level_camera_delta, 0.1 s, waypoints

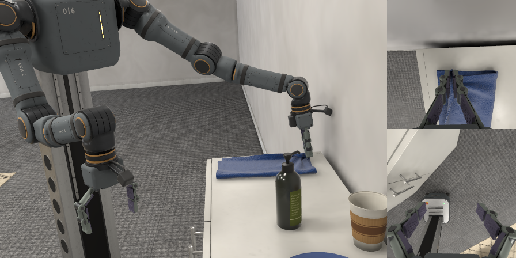R -221 450 801, 0 100 0, -74 0 -67, 106. L 354 529 1320, 14 99 -6, -6 -5 -100, 4. Camera 565, -3 30 95, 100 8 0

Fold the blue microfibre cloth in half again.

R500500500500500500500 L499501501500500500496
